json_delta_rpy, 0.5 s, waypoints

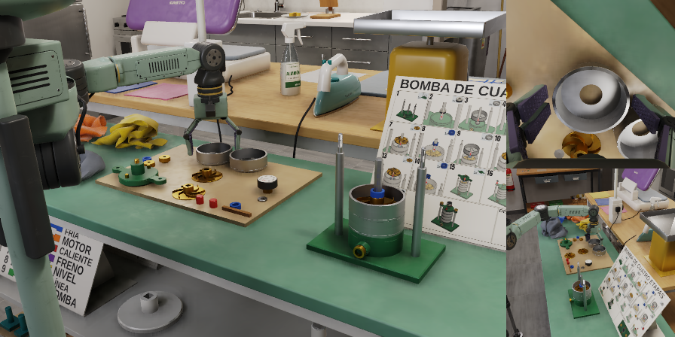R 815 157 38, 0 0 -100, 62 -78 0, 110. Base. Camera -210 -719 495, 75 55 -36, 58 -81 -4

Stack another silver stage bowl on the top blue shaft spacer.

{"arm": {"position": {"x": 0.0, "y": -0.2, "z": 0.1}, "grip": 0.70}}
